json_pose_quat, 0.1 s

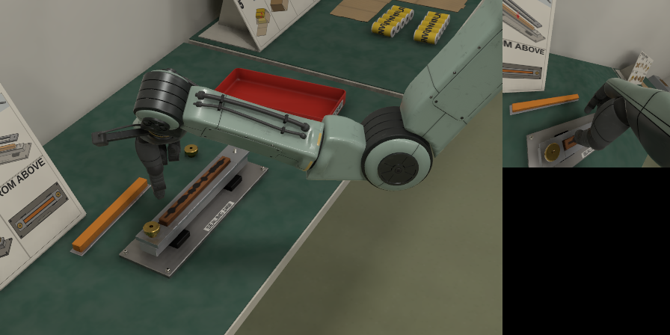R 586 351 971, 0 1 -100, 87 -50 0, 26, tips 19 25 148, 20 88 150, 8 52 89, -13 49 79. Camera -263 871 1737, 60 -52 -61, -68 -74 -4
{"arm": {"position": [0.586, 0.351, 0.971], "rotation": [0.002, -0.866, -0.500, -0.004], "gripper": 0.026, "thumb": [0.019, 0.025, 0.148], "index": [0.020, 0.088, 0.150], "middle": [0.008, 0.052, 0.089], "ring": [-0.013, 0.049, 0.079]}}

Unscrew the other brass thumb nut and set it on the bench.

{"arm": {"position": [0.566, 0.376, 0.970], "rotation": [0.000, -0.894, -0.449, 0.000], "middle": [0.008, 0.052, 0.090]}}
